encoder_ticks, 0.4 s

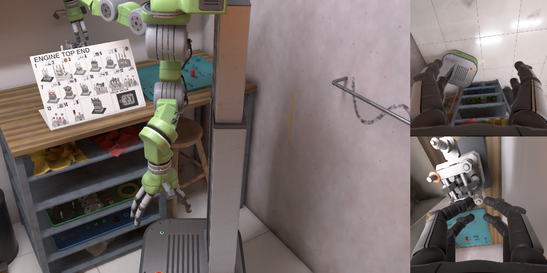R joints 39 53 29 23 47 -142 84, 513 -600 1027, -16 -6 -98, 33 -94 0, 17, tips 19 -16 146, 18 17 146, -18 17 146, -18 -16 146. L joints 87 -64 96 75 129 136 -117, 96 468 924, 0 0 -100, 93 37 0, 126, tips 18 74 147, 18 -74 147, -18 -74 147, -18 74 147. Torso joints 733. Base. Camera 22 1412 1782, -4 -84 -54, -100 3 2
2496,2651,2378,2314,2578,428,3007,17,19,-16,146,18,17,146,-18,17,146,-18,-16,146,3039,1323,3139,2898,3515,3599,722,126,18,74,147,18,-74,147,-18,-74,147,-18,74,147,733,0,0,2048

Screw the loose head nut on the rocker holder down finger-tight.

2495,2586,2321,2538,2582,413,2442,18,19,-17,146,18,17,146,-18,17,147,-18,-17,147,3040,1321,3144,2898,3511,3604,718,126,18,74,147,18,-74,147,-18,-74,147,-18,74,147,731,0,0,2048
